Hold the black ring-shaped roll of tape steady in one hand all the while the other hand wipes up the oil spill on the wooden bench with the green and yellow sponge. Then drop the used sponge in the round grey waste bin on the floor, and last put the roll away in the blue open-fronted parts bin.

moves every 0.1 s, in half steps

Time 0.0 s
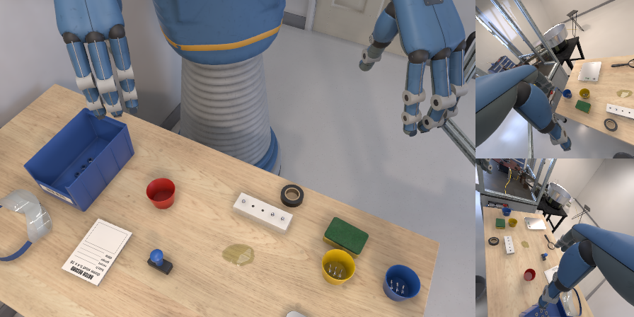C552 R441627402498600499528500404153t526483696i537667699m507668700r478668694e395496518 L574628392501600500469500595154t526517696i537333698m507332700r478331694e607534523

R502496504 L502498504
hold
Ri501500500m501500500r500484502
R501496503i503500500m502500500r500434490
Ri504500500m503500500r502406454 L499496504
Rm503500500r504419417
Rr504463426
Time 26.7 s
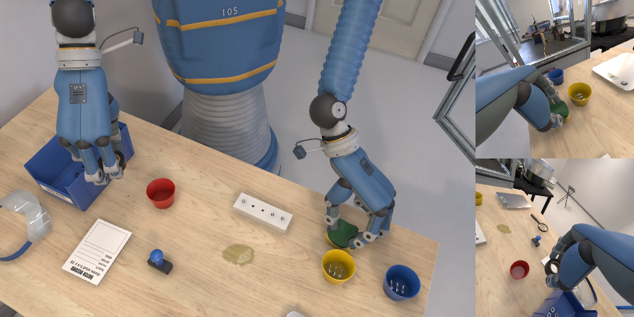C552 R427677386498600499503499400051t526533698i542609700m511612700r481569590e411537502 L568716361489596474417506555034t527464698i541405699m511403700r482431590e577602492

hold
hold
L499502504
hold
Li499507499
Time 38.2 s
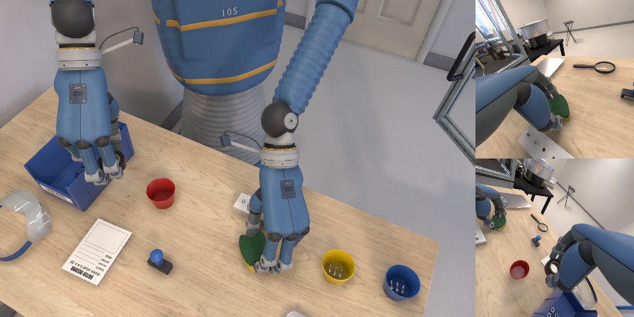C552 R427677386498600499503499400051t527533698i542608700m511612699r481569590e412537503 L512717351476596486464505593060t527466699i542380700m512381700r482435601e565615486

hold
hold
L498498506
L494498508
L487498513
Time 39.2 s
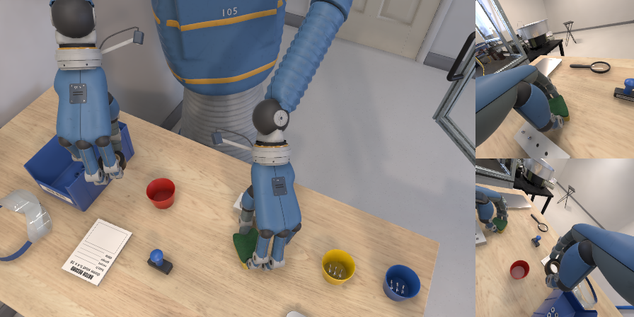C552 R427677386498600499503499400051t527533698i542608700m511612699r481569590e412537503 L507717353477596485464505593060t526466698i542380700m512380700r482435602e562613486

L469500503r500500498
L468500500
L469500499r500499499
L467498499
L467498499
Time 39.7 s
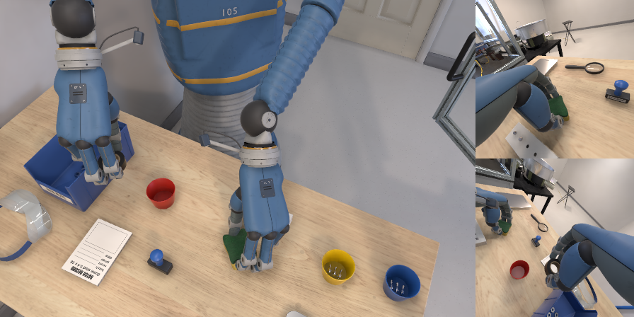C552 R427677386498600499503499400051t527533698i542608700m511612699r481569590e412537503 L501717352477596486464505593060t526466698i542381699m512380700r482434599e557616485

L468498498r500500499
L468498498
L469498499
L477498499
L483498500
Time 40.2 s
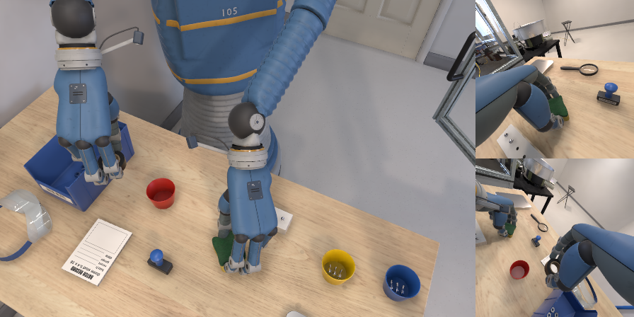C552 R427677386498600499503499400051t527533698i542608700m511612699r481569590e412537503 L495717351477596486464505593060t526466698i542381699m512380700r482434598e551619484

hold
hold
hold
L498488506
L498474506
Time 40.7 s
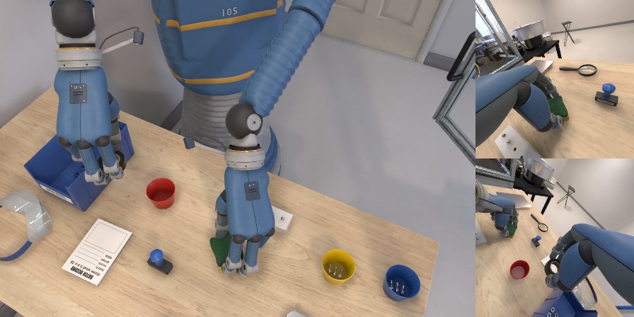C552 R427677386498600499503499400051t527533698i542608700m511612699r481569590e412537503 L493717350477596486464505593060t526466698i542381699m512380700r482434598e550619484

L500456507m499505499
L504442512
L509434518
L517434526t500494499i500502500m500504499r500500501
L528440533r500500502
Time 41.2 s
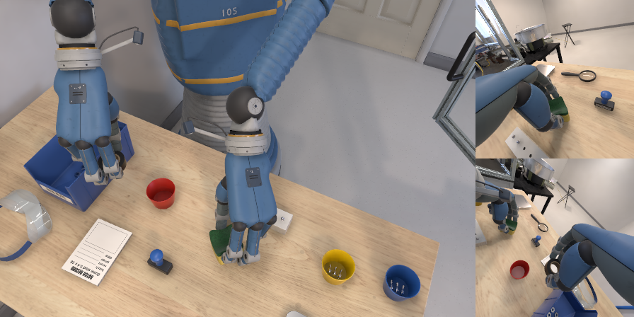C552 R427677386498600499503499400051t527533698i542608700m511612699r481569590e412537503 L494706353477596485464506593058t526465698i542382699m511381700r482434598e554610486

L540446541r500501503e540452515
L550454551m500503500r500501503
L556458557t500495500
L561462560r500500502
L562468561
